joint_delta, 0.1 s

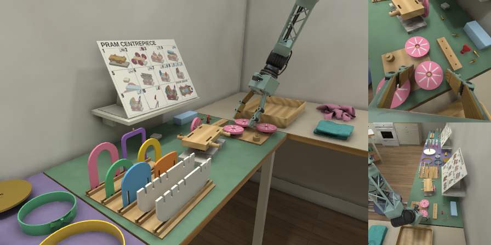R joints 39 58 90 43 46 -134, 778 -400 50, 25 43 -87, 87 -50 0, 112. Torso joints 192. Base. Camera 302 731 462, 57 -75 -34, -80 -61 0

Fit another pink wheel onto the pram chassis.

R500499502503497501474
